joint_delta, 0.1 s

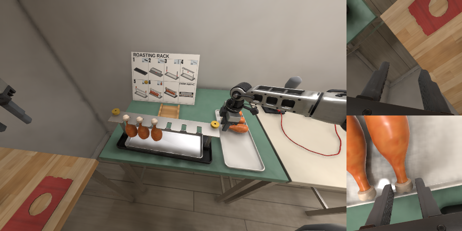R joints 76 51 -95 85 -98 73 137, 480 -294 37, 0 0 -100, -98 19 0, 34. L joints 70 83 -53 104 -88 107 -132, 367 437 252, 0 0 -100, -46 89 0, 45. Torso joints 490. Base. Head -4 46. Camera 121 -6 504, 69 -5 -72, -7 -100 0

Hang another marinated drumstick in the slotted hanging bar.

R495497500496498496499497 B500500500 E500499
